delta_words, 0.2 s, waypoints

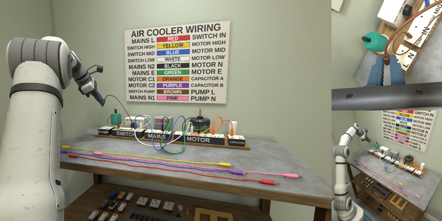R -315 67 809, 35 78 53, 33 42 -84, 10. Camera 248, 0 14 99, 100 0 0

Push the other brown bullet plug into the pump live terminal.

R left 3 down 1 away 9 tipnear 4 ccw 5 tipright 8 close 10
